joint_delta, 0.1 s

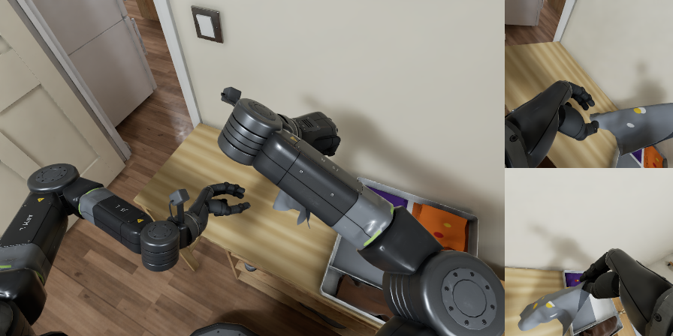R joints 101 11 -76 90 45 -115 92, 543 -42 1174, 23 -10 -97, 83 -49 25, 0, tips 14 39 125, 25 49 125, 5 49 127, -10 43 56, -22 42 51. L joints 69 44 -85 139 10 -90 173, 445 80 1031, 63 -68 -39, -63 -73 27, 29, tips 15 -25 124, 24 -69 125, 6 -69 125, -10 -40 66, -21 -39 60. Torso joints 313. Base. Camera 182 -123 1613, 50 31 -81, 47 -88 -5

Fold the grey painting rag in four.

R571471403446587499593501t503518494i497493497m500491495r500500500l501499500 L501500501501501500500500t500501500m500500500r500500500l500500500 B500500500
